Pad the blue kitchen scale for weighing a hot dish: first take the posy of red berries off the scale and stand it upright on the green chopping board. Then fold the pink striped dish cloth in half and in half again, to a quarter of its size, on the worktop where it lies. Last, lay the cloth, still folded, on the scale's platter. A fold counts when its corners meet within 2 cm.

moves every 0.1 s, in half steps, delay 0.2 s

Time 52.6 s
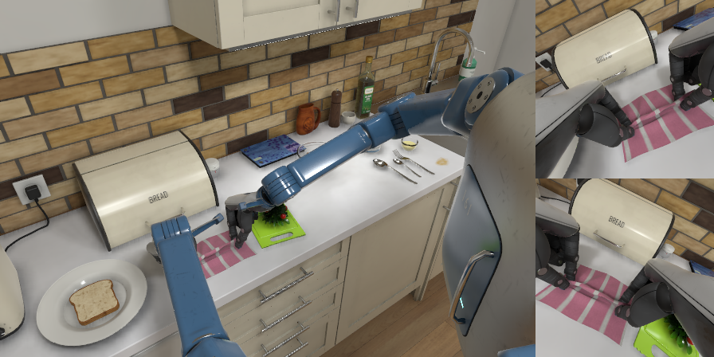C535 R473709467483597485440502580000t522549677i525568677m509562592r486558582l469558575e597629511 L442709445519597512560499420000t522449677i524429678m509439600r486443589l470444580e492646311

Lm501500496r499499496l500499497
Rr499502499 Lm501500496r499499496l500499497
Lm500499496l500499497
Lr500498498
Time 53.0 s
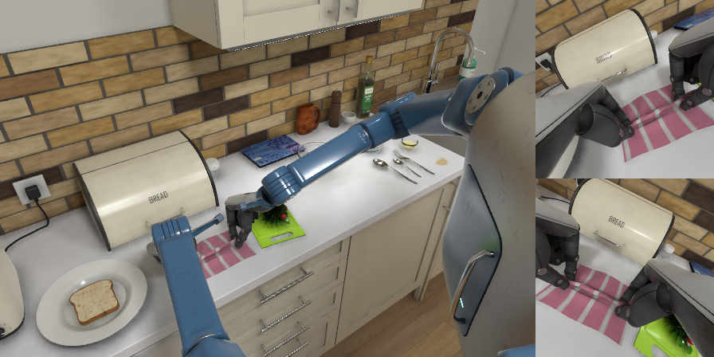C535 R473709467483597485440502580000t522549677i525568677m509564589r486560580l469559572e597629511 L442709445519597512560499420000t522448677i524429678m509439594r486443584l470442576e492646311

Lm500498498r500498498l500499498
hold
Lr499498499
hold
hold
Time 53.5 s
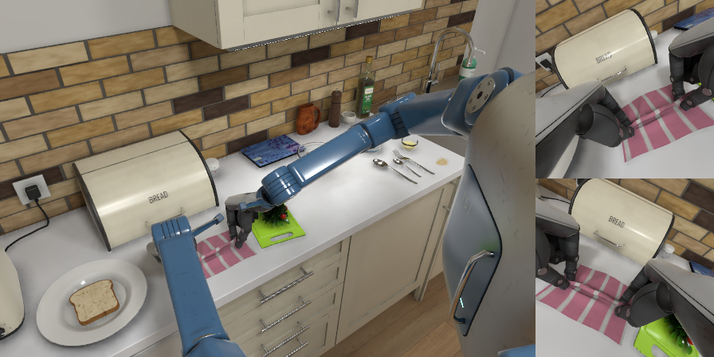C535 R473709467483597485440502580000t522549677i525568677m509564589r485561580l469559572e597629511 L442709445519597512560499420000t522448677i524429678m509436589r485439580l469441572e492646311

R503498500 L502498497
R503482500 L502482497
R500464500 L503464500
R501450498t503538484i506467483 L503450500t503461484i507535482r500499499
R501448498t503531489i505474488m500500499r500501498l500501499 L501448498t503459483i507537481
R499452502t501524492i503481492m500501498l500501498 L499450502t504458482i508539480
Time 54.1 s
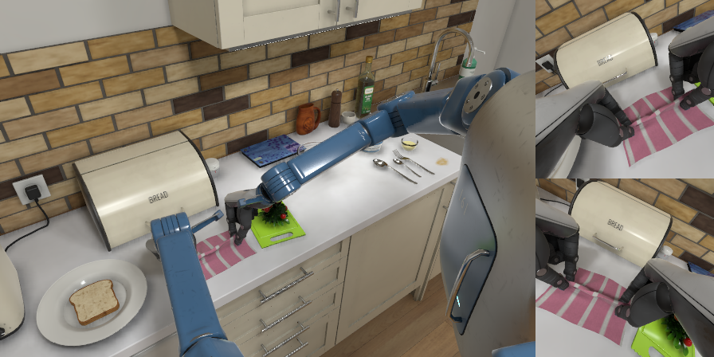C535 R472705467483597485440501580000t522550677i525568677m509564589r485561580l469559572e597628512 L442705445519597513560499420000t522448677i524429678m509436589r485439580l469441572e492646310

R495458507508500503500t502525491i504480491m500500499l500500499 L497456505507502505500
R495464507515500510500t501522493i502483493 L497464508515502510500t503464486i506532485m500499499e498500486
R494468505523500516500t501524492i502481492m500499501r500500501l501500501 L494470505523500516500t502471490i505525489m500499498r500499499l500499499
R493468510528500520500t502527491i504477490l501500501 L493468510528500520500t502468488i505528487m500500499
